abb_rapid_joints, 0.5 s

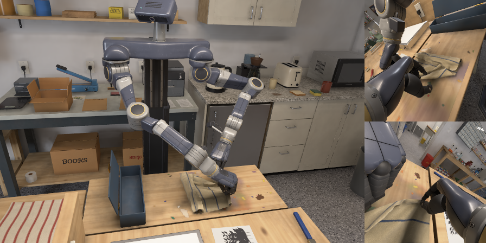R joints -22 68 -75 18 111 -41 -57, 570 226 52, 0 17 -98, 27 95 17, 0, tips 16 40 123, 16 54 124, 7 45 63, -10 43 56, -22 41 51. L joints 78 72 -118 105 79 -27 -9, 425 197 67, 0 -18 -98, -79 60 -11, 19, tips 15 -23 124, 15 -70 125, 6 -44 74, -10 -40 66, -22 -39 60. Torso joints 671. Base. Camera 1336 -169 777, -87 21 -44, 21 98 5
T_ROB_R: MoveAbsJ [-21.9,67.6,-75.5,18.2,110.9,-40.5,-57.3], vmax, fine, tool0;
T_ROB_R: g_MoveTo 0.0;
T_ROB_R: Set_thumb [15.8,40.2,123.1];
T_ROB_R: Set_index [16.4,54.0,124.4];
T_ROB_R: Set_middle [6.8,44.8,62.8];
T_ROB_R: Set_ring [-10.4,43.2,56.1];
T_ROB_R: Set_little [-21.8,41.4,51.0];
T_ROB_L: MoveAbsJ [77.7,72.0,-117.7,105.1,79.1,-27.0,-9.3], vmax, fine, tool0;
T_ROB_L: g_MoveTo 18.8;
T_ROB_L: Set_thumb [15.3,-23.4,124.1];
T_ROB_L: Set_index [15.4,-70.3,125.4];
T_ROB_L: Set_middle [6.5,-44.1,74.3];
T_ROB_L: Set_ring [-9.8,-40.4,66.1];
T_ROB_L: Set_little [-21.6,-39.4,59.7];
Set_torso [671.3];
Set_base [0.0,0.0,0.0];

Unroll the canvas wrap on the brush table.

T_ROB_R: MoveAbsJ [-21.9,67.6,-75.5,18.3,110.9,-40.5,-57.2], vmax, fine, tool0;
T_ROB_R: Set_thumb [16.5,48.1,120.1];
T_ROB_R: Set_index [17.4,46.1,121.3];
T_ROB_R: Set_middle [6.8,44.9,62.8];
T_ROB_R: Set_ring [-10.7,42.8,55.6];
T_ROB_R: Set_little [-21.0,40.6,51.7];
T_ROB_L: MoveAbsJ [67.9,63.9,-114.5,98.4,63.0,-29.0,6.5], vmax, fine, tool0;
T_ROB_L: g_MoveTo 12.6;
T_ROB_L: Set_thumb [15.2,-29.0,123.9];
T_ROB_L: Set_index [15.5,-64.8,125.3];
T_ROB_L: Set_middle [6.5,-43.1,74.3];
T_ROB_L: Set_ring [-9.8,-40.3,66.6];
T_ROB_L: Set_little [-21.4,-39.1,59.1];
Set_base [0.0,0.2,0.0];
